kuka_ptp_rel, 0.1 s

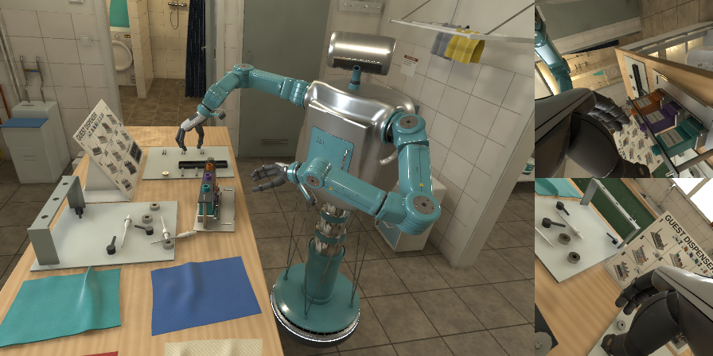R joints 109 77 -107 116 59 -66 64, 484 -395 175, -1 0 -100, 96 -30 -1, 40, tips 15 20 124, 24 74 125, 6 74 125. L joints 62 42 -65 115 88 -35 -91, 465 -4 200, 70 -54 -47, 60 80 -2, 59, tips 15 -10 125, 24 -84 126, 7 -84 126. Torso joints 359. Base. Camera 1053 694 740, -58 -64 -49, -77 63 8

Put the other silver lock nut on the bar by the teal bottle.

R: PTP_REL {A1 -0.57, A2 -0.17, A3 -0.97, A4 -5.08, A5 3.43, A6 4.97, A7 -8.20}
L: PTP_REL {A1 -0.12, A2 -0.02, A3 -0.03, A4 -0.12, A5 0.08, A6 0.06, A7 -0.21}
L: GRIP(59.3)
SET_torso({t1 0.8})
